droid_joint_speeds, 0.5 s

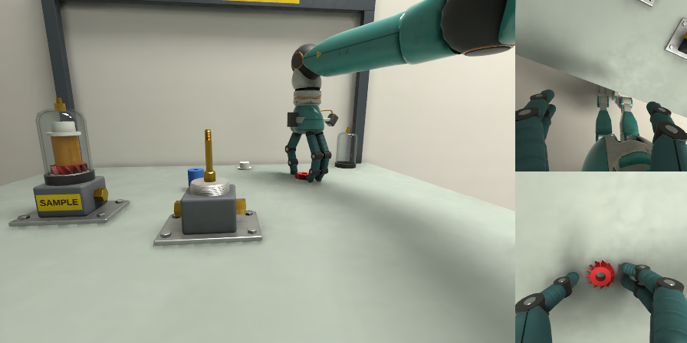R joints 101 58 -70 47 -90 89 9, 657 -364 17, 0 0 -100, -100 -5 0, 60, tips 0 -41 146, 12 36 147, -12 36 147. L joints 126 71 -74 129 -66 89 -4, 361 131 152, 0 0 -100, 0 -100 0, 126, tips 0 75 145, 12 -74 147, -12 -74 147. Torso joints 406. Base. Head -24 12. Camera 184 -38 137, 89 -40 -21, -41 -91 0

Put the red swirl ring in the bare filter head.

[0.00, 0.00, 0.00, -0.01, 0.00, 0.00, -0.01, 0.67, 0.000, 0.025, 0.000, 0.000, -0.011, 0.000, 0.000, -0.011, 0.000, 0.00, 0.00, 0.00, 0.00, 0.00, 0.00, 0.00, 0.00, 0.000, 0.000, 0.000, 0.000, 0.000, 0.000, 0.000, 0.000, 0.000, 0.000, 0.000, 0.000, 0.000, 0.00, 0.00]
